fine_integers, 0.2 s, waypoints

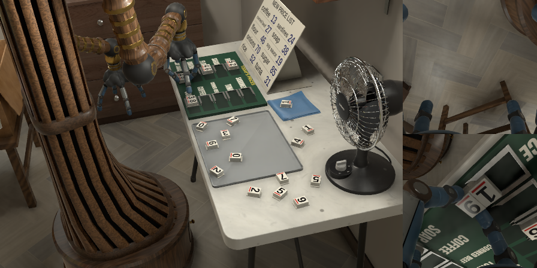R 406 112 774, -1 -1 -100, 97 -24 0, 30, tips 0 -25 178, 139 0 161, 0 25 178, -139 0 161. L 198 419 567, 0 0 -100, 0 -100 0, 195, tips 0 110 179, 110 0 179, 0 -110 179, -110 0 179. Base. Camera -242 -1572 1774, 31 75 -58, 90 -44 -8
40633,11190,77396,24693,19293,-198,3028,0,-2490,17799,13943,2,16082,-21,2498,17781,-13909,-19,16102,19793,41925,56679,-31415,1,31,19540,0,10977,17882,10982,0,17880,0,-10985,17878,-10982,2,17880,0,0,0

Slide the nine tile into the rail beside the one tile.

40643,11186,77337,24691,19286,-197,3514,0,-2804,17799,13918,2,16104,-22,2783,17772,-13745,-19,16163,19790,41918,56687,-31404,1,19,19540,0,10979,17881,10985,0,17878,0,-10985,17878,-10984,2,17878,3,8,1
